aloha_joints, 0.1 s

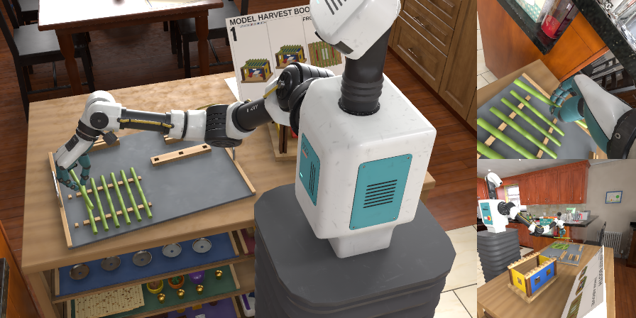R joints 23 42 80 54 -71 -25, 520 -477 112, 0 0 -100, 96 29 0, 7, tips 15 37 124, 24 59 125, 6 58 125, -10 43 56, -22 42 51. Torso joints 455. Base. Camera 373 673 1076, -19 -75 -64, -97 26 -2
[0.397, 0.726, 1.389, 0.942, -1.237, -0.430, 0.07, 0.015, 0.037, 0.124, 0.024, 0.059, 0.125, 0.006, 0.058, 0.125, -0.010, 0.043, 0.056, -0.022, 0.042, 0.051, 0.455, 0.000, 0.000, 0.000]

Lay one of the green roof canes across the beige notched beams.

[0.401, 0.793, 1.406, 1.093, -1.295, -0.564, 0.00, 0.016, 0.046, 0.121, 0.023, 0.055, 0.124, 0.006, 0.054, 0.123, -0.010, 0.044, 0.055, -0.021, 0.041, 0.052, 0.455, 0.000, 0.000, 0.000]
